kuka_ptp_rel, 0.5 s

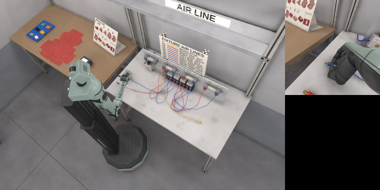R joints -73 3 99 14 -59 19, 153 548 9, -38 22 -90, 50 87 0, 1, tips 22 40 128, 25 67 131, 8 54 76, -13 51 68. Torso joints 745. Base. Camera 609 -826 1925, -12 50 -86, 99 -2 -15

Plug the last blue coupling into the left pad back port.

PTP_REL {A1 0.00, A2 0.11, A3 1.67, A4 -0.24, A5 -1.73, A6 0.49}
GRIP(0.2)
SET_thumb({thumb_x 1.0, thumb_y -0.1, thumb_z 0.2})
